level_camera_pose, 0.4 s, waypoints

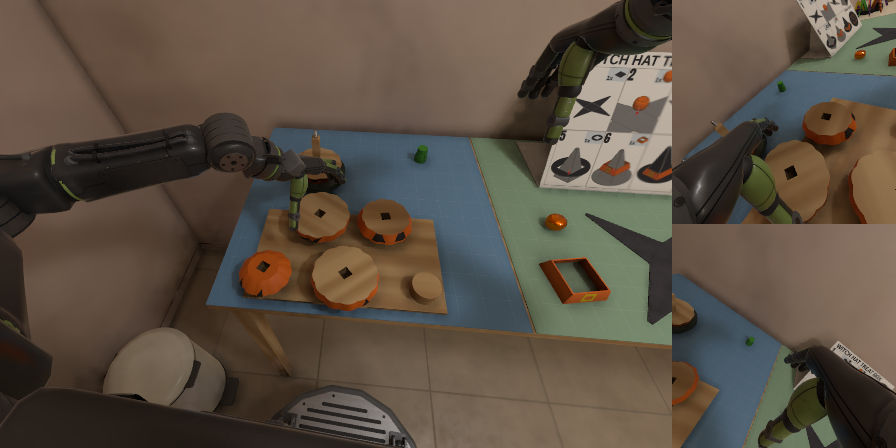R 288 218 375, 0 100 0, 15 0 99, 96, tips 15 -12 123, 21 106 124, 4 106 125, -13 107 122, -28 104 102. L -33 428 388, 24 96 -14, -59 2 -81, 96, tips 15 29 114, 21 -122 114, 4 -122 115, -12 -123 112, -28 -117 93. Base. Camera 514, 0 79 62, 100 0 0
R572555344500600500515500599096t500500500i500500500m500500500r500500500l500500500 L492607347524596486441502419096t500500500i500500500m500500500r500500500l500500500 B500500500

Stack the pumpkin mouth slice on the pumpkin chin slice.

R572554344 L492616347t500497501i500502502m500502502r500503502l500502501
